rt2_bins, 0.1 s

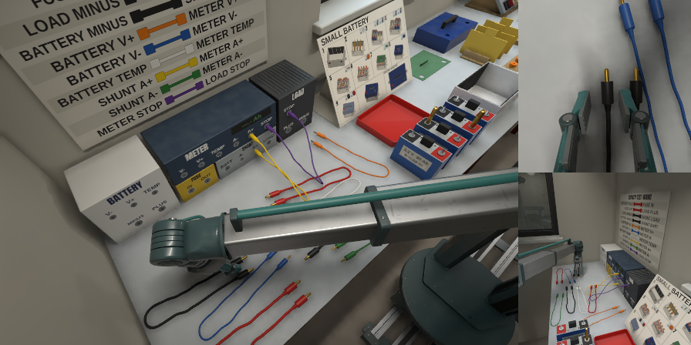R 729 -494 26, -37 6 -93, 15 99 0, 34. Base. Camera 789 -235 700, -33 -51 -80, -79 61 -6

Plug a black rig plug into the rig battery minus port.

0 129 128 127 128 128 128 165 128 128 128
